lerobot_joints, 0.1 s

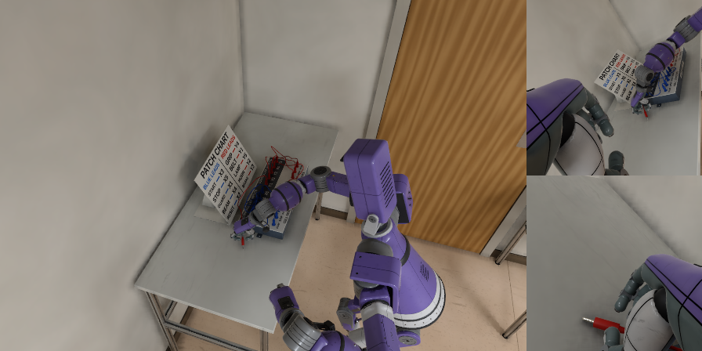R joints 92 30 -82 85 47 -55 41, 606 -51 28, 0 -1 -100, 92 38 0, 11, tips 18 29 106, 18 65 108, 6 43 74, -10 40 66. L joints 103 111 -41 106 145 -86 -40, 288 381 415, 16 -22 -96, -59 76 -27, 10, tips 18 -29 106, 18 -65 107, 6 -43 75, -10 -40 66. Torso joints 440. Base. Camera 158 894 1466, 25 -67 -70, -94 -34 -1
{"right_j1.pos": 92.4, "right_j2.pos": 29.5, "right_j3.pos": -82.0, "right_j4.pos": 84.9, "right_j5.pos": 47.2, "right_j6.pos": -55.0, "right_j7.pos": 40.7, "right_grip.pos": 11, "right_thumb_x.pos": 17.7, "right_thumb_y.pos": 28.6, "right_thumb_z.pos": 106.2, "right_index_x.pos": 17.7, "right_index_y.pos": 65.4, "right_index_z.pos": 107.7, "right_middle_x.pos": 5.8, "right_middle_y.pos": 43.1, "right_middle_z.pos": 73.8, "right_ring_x.pos": -9.9, "right_ring_y.pos": 40.2, "right_ring_z.pos": 66.2, "left_j1.pos": 102.6, "left_j2.pos": 111.5, "left_j3.pos": -41.2, "left_j4.pos": 105.8, "left_j5.pos": 145.3, "left_j6.pos": -85.8, "left_j7.pos": -40.2, "left_grip.pos": 11, "left_thumb_x.pos": 17.8, "left_thumb_y.pos": -29.1, "left_thumb_z.pos": 106.3, "left_index_x.pos": 17.7, "left_index_y.pos": -65.5, "left_index_z.pos": 107.5, "left_middle_x.pos": 6.2, "left_middle_y.pos": -43.3, "left_middle_z.pos": 74.6, "left_ring_x.pos": -9.9, "left_ring_y.pos": -40.3, "left_ring_z.pos": 65.7, "t1.pos": 440.0, "forward.pos": 0.0, "left.pos": 0.0, "turn_left.pos": 0.0}

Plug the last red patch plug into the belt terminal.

{"right_j1.pos": 91.3, "right_j2.pos": 29.1, "right_j3.pos": -82.4, "right_j4.pos": 83.5, "right_j5.pos": 46.0, "right_j6.pos": -54.0, "right_j7.pos": 40.4, "right_grip.pos": 11, "right_thumb_x.pos": 17.7, "right_thumb_y.pos": 28.5, "right_thumb_z.pos": 106.2, "right_index_x.pos": 17.7, "right_index_y.pos": 65.1, "right_index_z.pos": 107.7, "right_middle_x.pos": 5.8, "right_middle_y.pos": 43.3, "right_middle_z.pos": 74.0, "right_ring_x.pos": -9.9, "right_ring_y.pos": 39.5, "right_ring_z.pos": 66.1, "left_j1.pos": 102.6, "left_j2.pos": 111.5, "left_j3.pos": -41.2, "left_j4.pos": 105.8, "left_j5.pos": 145.3, "left_j6.pos": -85.8, "left_j7.pos": -40.3, "left_grip.pos": 11, "left_thumb_x.pos": 17.2, "left_thumb_y.pos": -28.7, "left_thumb_z.pos": 106.3, "left_index_x.pos": 17.3, "left_index_y.pos": -65.2, "left_index_z.pos": 107.5, "left_middle_x.pos": 6.2, "left_middle_y.pos": -43.6, "left_middle_z.pos": 74.1, "left_ring_x.pos": -9.9, "left_ring_y.pos": -40.6, "left_ring_z.pos": 65.3, "t1.pos": 440.0, "forward.pos": 0.1, "left.pos": 0.0, "turn_left.pos": 0.0}
